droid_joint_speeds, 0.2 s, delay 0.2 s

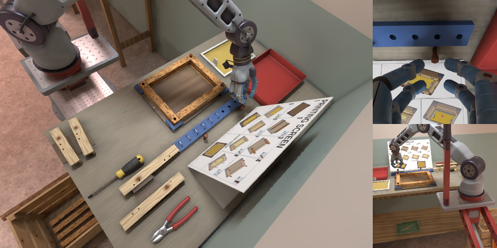R joints -44 50 74 -33 38 -24, 909 480 906, 49 1 -87, -2 100 0, 28, tips 18 -22 146, 18 22 147, -18 21 146, -18 -22 146. Torso joints 380. Base. Camera 1036 -15 1505, -27 35 -90, 65 75 10

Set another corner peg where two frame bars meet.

[0.05, 0.14, -0.19, 0.05, 0.02, -0.10, 0.78, 0.000, 0.000, 0.000, 0.000, 0.000, 0.000, 0.000, 0.000, 0.000, 0.000, 0.000, 0.000, 0.000, 0.000, 0.000, 0.00]
